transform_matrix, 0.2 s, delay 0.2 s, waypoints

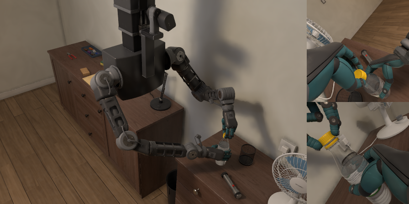R 509 226 962, -17 92 -35, 98 18 0, 45, tips 15 17 124, 20 76 125, 4 78 125, -13 82 122. L 513 212 1077, 0 -1 -100, -89 47 0, 22, tips 16 -26 124, 24 -62 125, 6 -65 125, -10 -42 56. Base. Camera 1185 -816 2107, -64 51 -57, 62 78 0
right matrix: -0.063 0.983 -0.170 0.509 0.340 0.182 0.923 0.226 0.938 0.000 -0.345 0.962; gripper: 0.045; thumb: 0.015 0.017 0.124; index: 0.020 0.076 0.125; middle: 0.004 0.078 0.125; ring: -0.013 0.082 0.122
left matrix: -0.465 -0.885 0.001 0.513 -0.885 0.465 -0.005 0.212 0.005 -0.003 -1.000 1.077; gripper: 0.022; thumb: 0.016 -0.026 0.124; index: 0.024 -0.062 0.125; middle: 0.006 -0.065 0.125; ring: -0.010 -0.042 0.056
base: 0.000 0.000 0.000

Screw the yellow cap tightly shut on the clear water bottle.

right matrix: -0.062 0.983 -0.172 0.509 0.342 0.183 0.922 0.226 0.938 -0.001 -0.347 0.961; gripper: 0.030; thumb: 0.018 0.059 0.109; index: 0.020 0.049 0.118; middle: 0.004 0.064 0.121; ring: -0.013 0.075 0.121
left matrix: -0.463 -0.887 0.001 0.514 -0.887 0.463 -0.005 0.212 0.004 -0.003 -1.000 1.078; gripper: 0.007; thumb: 0.017 -0.054 0.114; index: 0.022 -0.048 0.120; middle: 0.005 -0.050 0.119
